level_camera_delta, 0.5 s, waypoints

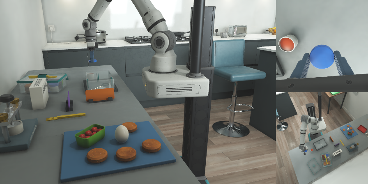R -307 279 1524, 0 100 0, -15 0 99, 51. Base. Camera 383, -1 32 95, 100 2 0

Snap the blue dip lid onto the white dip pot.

R502499447499552500494 B500500500
